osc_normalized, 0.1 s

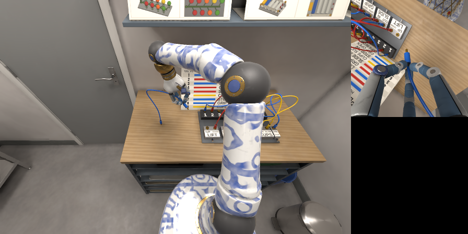R 511 122 266, 0 -35 -94, 0 94 -35, 6, tips 0 -14 148, 5 6 147, -10 5 148. Base. Head 0 50. Camera 17 151 737, 64 0 -77, 0 -100 0

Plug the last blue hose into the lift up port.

[-0.011, -0.085, -0.078, 0.052, 0.000, 0.017, 1.00, 0.000, 0.000, 0.000, 0.000, 0.000, 0.000, 0.000, 0.000, 0.000, 0.000, 0.000, 0.000, 0.000, 0.000]
